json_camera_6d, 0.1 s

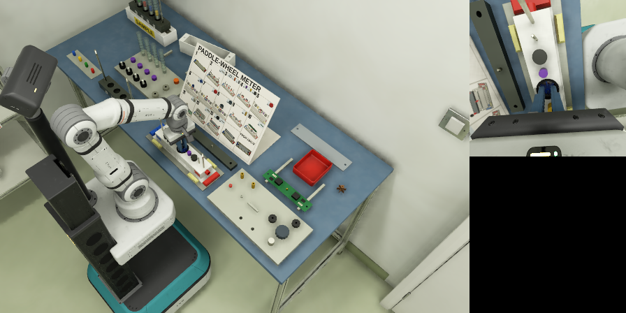R -200 -39 1615, 1 56 83, -79 51 -34, 11. Base. Camera 1356, 0 -56 -83
{"arm": {"position": [-0.200, -0.039, 1.615], "rotation": [0.615, 0.651, -0.445, -0.788, 0.512, -0.341], "gripper": 0.011}, "base": [0.000, 0.000, 0.000]}

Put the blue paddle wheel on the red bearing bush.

{"arm": {"position": [-0.200, -0.039, 1.615], "rotation": [0.615, 0.651, -0.445, -0.789, 0.512, -0.341], "gripper": 0.026}, "base": [0.000, 0.000, 0.000]}
